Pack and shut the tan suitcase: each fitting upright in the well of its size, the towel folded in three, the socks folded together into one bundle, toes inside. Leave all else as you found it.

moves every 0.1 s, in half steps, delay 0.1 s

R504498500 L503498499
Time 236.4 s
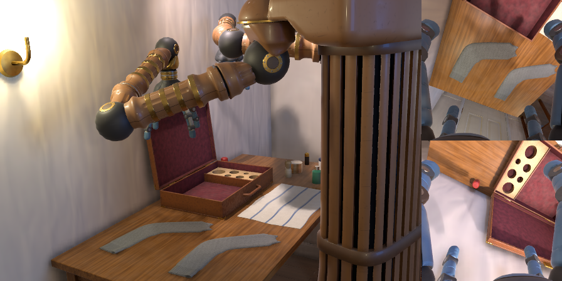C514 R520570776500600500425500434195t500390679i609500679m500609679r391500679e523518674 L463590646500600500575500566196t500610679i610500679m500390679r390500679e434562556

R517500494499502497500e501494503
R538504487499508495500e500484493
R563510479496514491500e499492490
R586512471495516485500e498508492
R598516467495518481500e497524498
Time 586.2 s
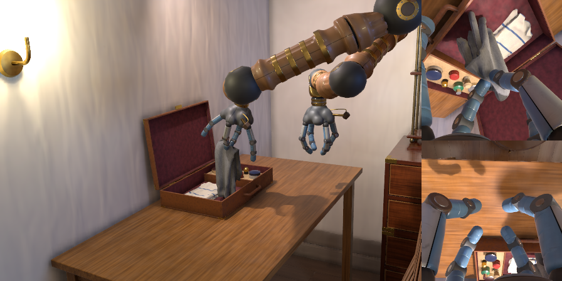C514 R604628693500600500403500475052t500464679i536500679m500536679r464500679e603546590 L512619685470594519450502413003t500508679i616500677m502485678r384500677e524544569

L483518469497504498500
L483518469e497498477
L482520471497502498500
L484518472497504498500
L488514477
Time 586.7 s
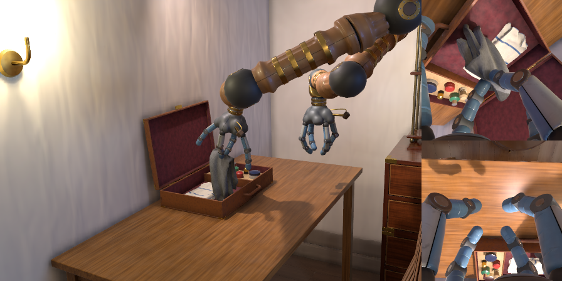C514 R604628693500600500403500475052t500464679i536500679m500536679r464500679e603546590 L507625677472595517448500414003t500508679i616500677m502485678r384500677e523545562

L491508483498502499500
L498504492
hold
L502498501
hold
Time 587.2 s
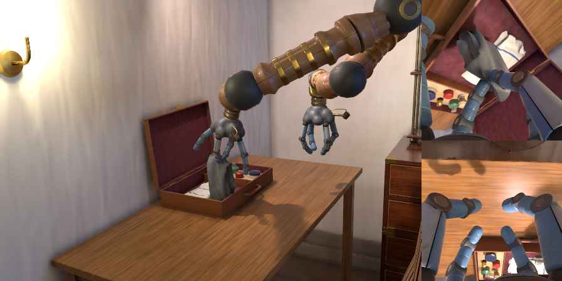C514 R604628693500600500403500475052t500464679i536500679m500536679r464500679e603546590 L504628673474595517446500416003t500508679i616500677m502485678r384500677e523545558

hold
hold
hold
hold
hold
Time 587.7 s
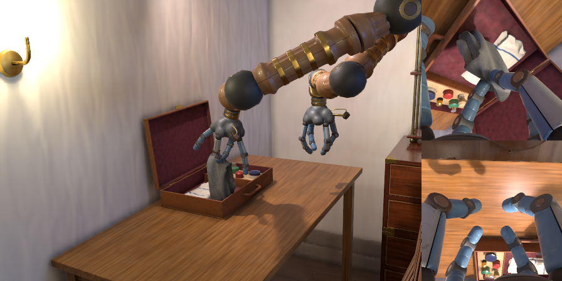C514 R604628693500600500403500475052t500464679i536500679m500536679r464500679e603546590 L504628673474595517446500416003t500508679i616500677m502485678r384500677e523545558

hold
hold
hold
hold
hold
L499504495
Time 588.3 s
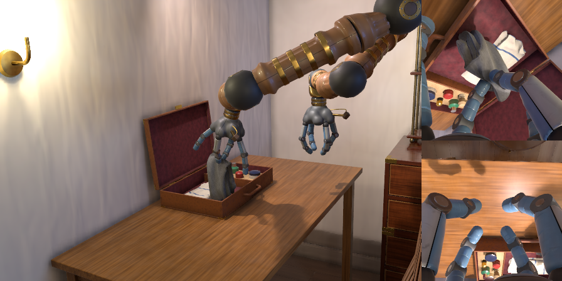C514 R604628693500600500403500475052t500464679i536500679m500536679r464500679e603546590 L504628673474595517446500416003t500508679i616500677m502485678r384500677e523545558

L494512490498502499500
L489520482498504499500
L486526476497504498500
L485528475497504498500
L484528477497504498500
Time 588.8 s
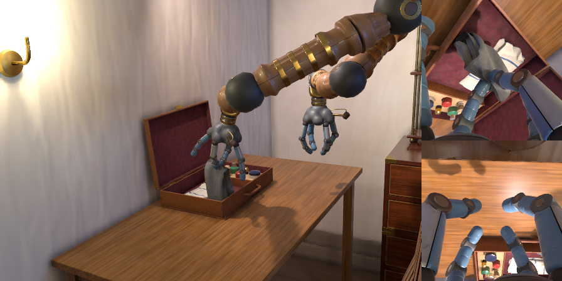C514 R604628693500600500403500475052t500464679i536500679m500536679r464500679e603546590 L501633668475596515444499417003t500508679i616500677m502485678r384500677e524546555

L485530475497504498500
L486530476497506498500
L485532478497506498500
L486530480498506499500
L488524484498504499500
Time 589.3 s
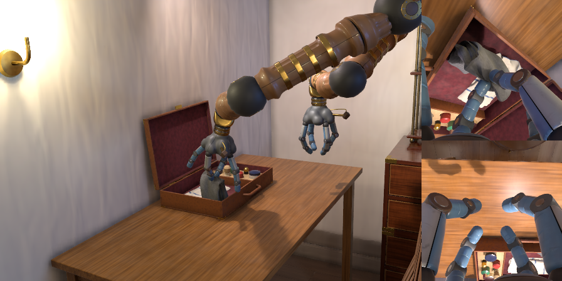C514 R604628693500600500403500475052t500464679i536500679m500536679r464500679e603546590 L496642661478597514440498420003t500508679i616500677m502485678r384500677e525549552

L494516487498502499500
L499508495
hold
hold
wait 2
Le494492506
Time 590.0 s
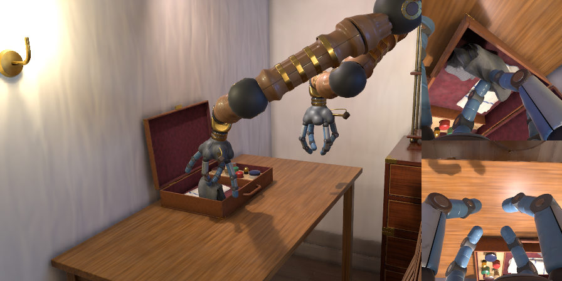C514 R604628693500600500403500475052t500464679i536500679m500536679r464500679e603546590 L494646659479597513439498421003t500508679i616500677m502485678r384500677e526550551

Le490480510
Le487472511
Le486470513
Le485468514
L506498506496502500500
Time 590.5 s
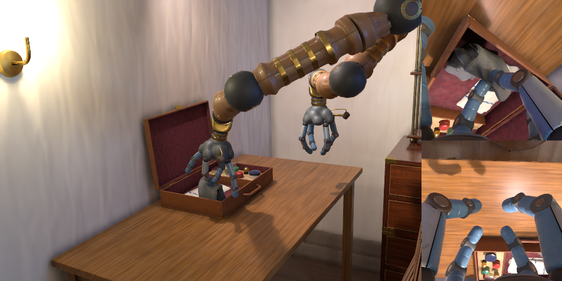C514 R604628693500600500403500475052t500464679i536500679m500536679r464500679e603546590 L494646659479597513439497421003t500508679i616500677m502485678r384500677e523544552

L512498516493502500500
L520502530487504502500
L525504540481504505500
L529506545480504507500
L529508545480506507500
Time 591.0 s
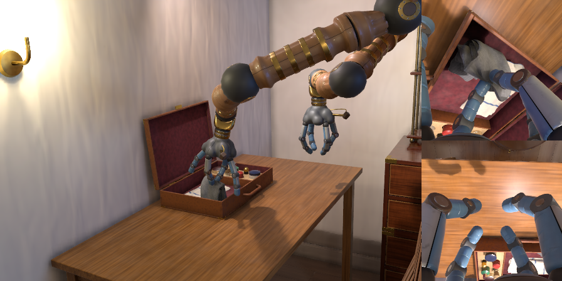C514 R604628693500600500403500475052t500464679i536500679m500536679r464500679e603546590 L497647665478597504437489423003t500508679i616500677m501486678r384500677e522540565

L526512543480508507500
L525516540480508507500
L526520538480508507500
L526524538482508508500m499530479
L526526536483508509500
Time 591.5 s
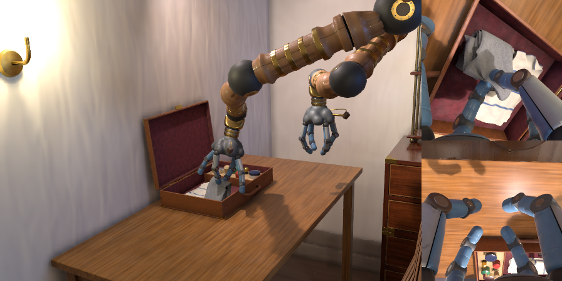C514 R604628693500600500403500475052t500464679i536500679m500536679r464500679e603546589 L504651676472595488433471432003t500508679i616500677m501486678r384500677e528541590

L523528532483508509500
L520530525486508508500
L516530523489508507500
L516530521489506507500
L517532519489506507500
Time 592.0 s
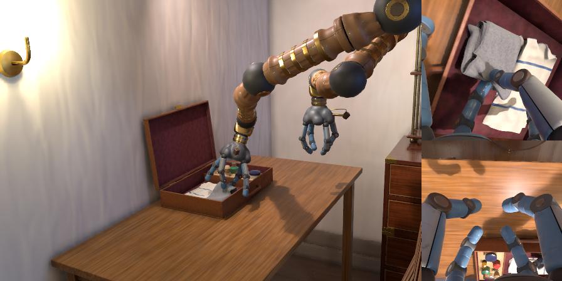C514 R604628693500600500403500475052t500464679i536500679m500536679r464500679e603546589 L509660684465590476430457442002t500508679i616500677m500486678r384500677e540545609

L514528515492506507500e551516551
L511520513495506504500e539506541
L507510508496504502500
L502500501499502502500
hold
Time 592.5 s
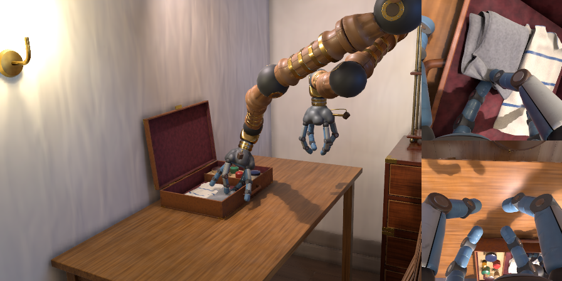C514 R605628693500600500403500475052t500464679i536500679m500536679r464500679e603546589 L512666688459587470430450449002t500508679i616500677m500487678r384500677e552548622

L502498497
hold
hold
hold
Lt500483488i504500498m500524484r495500498
Lt500499495i517500491m500507494r484500491
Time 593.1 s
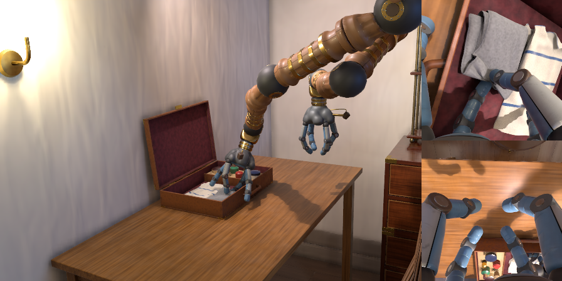C514 R604628693500600500403500475052t500464679i536500679m500536679r464500679e603546590 L512666688459587471430450449002t500508679i616500677m500487678r384500677e552548621

Lt500517501i521500487m500490500r476500485
Lt500518501i522500486m500485502r479500486
Lt500517501i516500488m500483504r486500490
Lt500506500m500492502r492500493
Lt500500499
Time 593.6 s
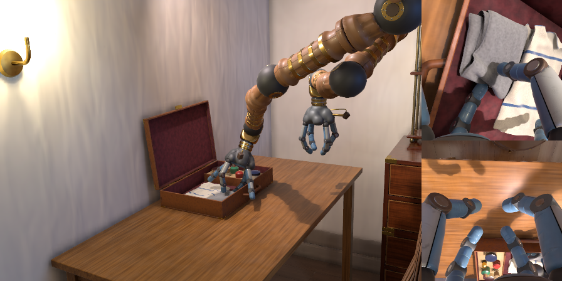C514 R604628693500600500403500475052t500464679i536500679m500536679r464500679e603546590 L512666688459587471430450449034t500527679i644500660m500474678r358500661e552548621

Lt500498500m500501500r498500498
Li503500497
Li503500497
L504492500i503500497
L506484501501498498500i503500497
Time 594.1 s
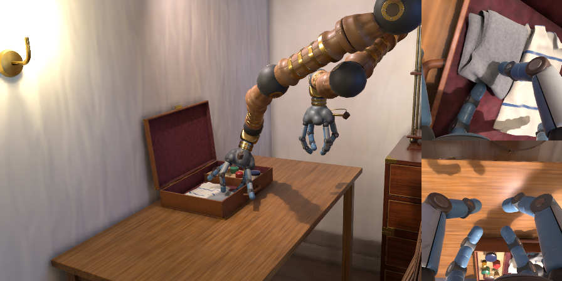C514 R604628693500600500403500475052t500464679i536500679m500536679r464500679e603546590 L512666688459587471430450449035t500527679i640500663m500473679r354500657e552548621

L508472502502498497500i503500497
L510462503503498495500i503500497
L506452494508494491500
L503446483510492487500
L497436473512492484500
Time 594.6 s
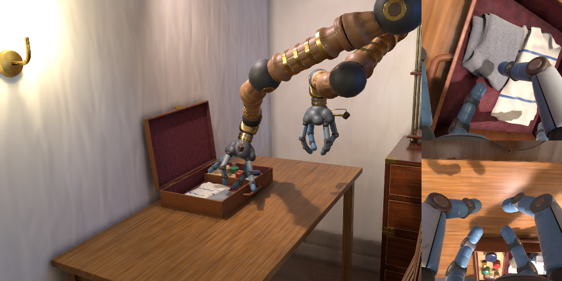C514 R605628693500600500403500475052t500464679i536500679m500536679r464500679e603546590 L514657688465590474429456445035t500527679i637500665m500473679r354500657e545543617

L496428463515492479500i506500495
L490426453518490478500
L489430447517488480500
L489434440517488480500i505500496
L485438434516488481500i505500496
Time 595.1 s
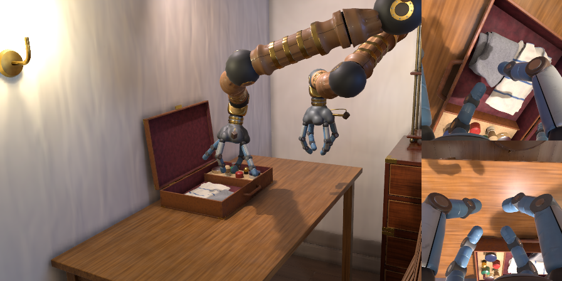C514 R604628693500600500403500475052t500464679i536500679m500536679r464500679e603546590 L512638677483598486428478434035t500527679i640500663m500473679r354500657e526533592

L482442427515486483500i505500496
L483446425513486482500i504500496
L484456435511490485500
L489468452509492489500
L496482472504496493500
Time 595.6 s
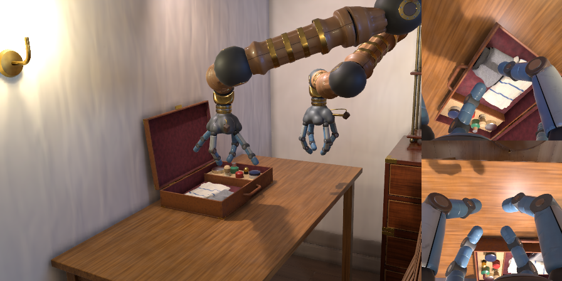C514 R604628693500600500403500475052t500464679i536500679m500536679r464500679e603546590 L508624658497600499434498425035t500527679i645500658m500473679r354500657e517529560

hold
L503498502
hold
Rt500499500i501500500m500501500r499500500 L503498499
R487492502501500503500t500493500i507500500m500507500r493500500 L497498485
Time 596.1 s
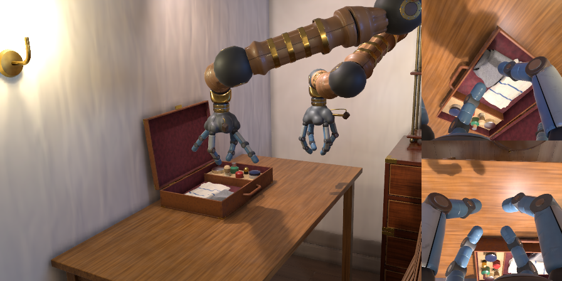C514 R604628693500600500403500475052t500464679i536500679m500536679r464500679e603546590 L507623656500600500435500424035t500527679i646500657m500473679r354500657e517529555

R466484506502500504500t500488500i512500500m500512500r488500500 L491498464
R443474511505500507500t500486500i514500500m500514500r486500500e486484504 L482498439
R422464515506500510500m500510500e484480504 L477500417
R412460516507502511500e481474505 L475500407
R408458518507502511500e478472506 L475498404
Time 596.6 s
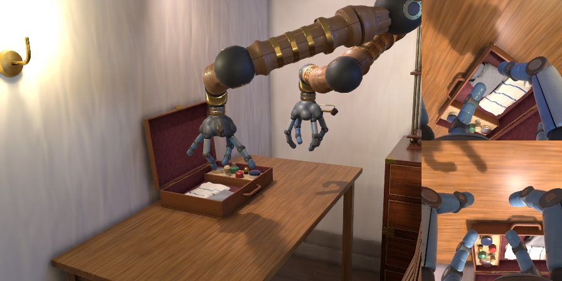C514 R589621696494600504403495475083t500449679i551500679m500551679r449500679e600542590 L502623640499600500435500424035t500527679i646500657m500473679r354500657e517528543

R408458518506500513500i501500500r499500500e479476509 L475498404
R410460519506500513500e479476509 L474498406
R410460519508500514500e482478508 L473498408
R410458519508500514500e482478508 L471498407
R409458517506502513500e481478510 L474498406
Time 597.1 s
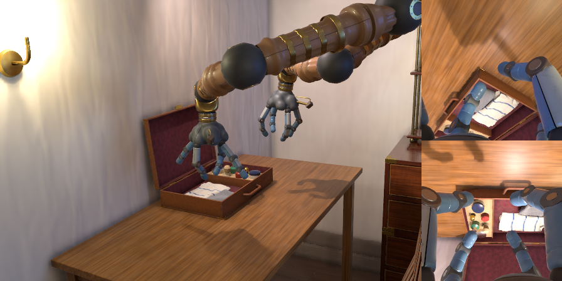C514 R562610701483598510404487475084t500448679i552500679m500552679r448500679e595535592 L494623614499600500435500424035t500527679i646500657m500473679r354500657e522525519

R409458517508502514500e483484513 L475498407
R409460517508500514500 L479498421
R410460519508500514500 L484498440500498500500
R410460519506500513500 L491498467
R408458518506500513500e480484518 L499498490
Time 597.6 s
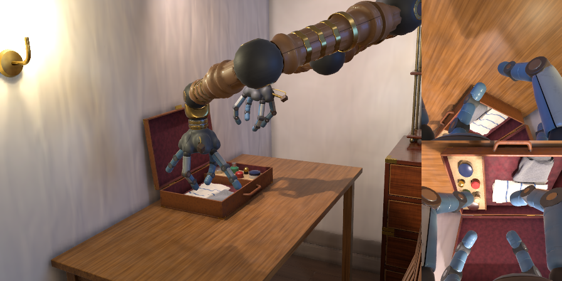C514 R535599706473595517406478475084t500448679i552500679m500552679r448500679e589528595 L488623592500600501435500424035t500527679i646500657m500473679r354500657e528523501

R410458519508502514500e483494520
R411460518508502514500
R411460518508500514500
R410458515508500514500
R417462516510500515500
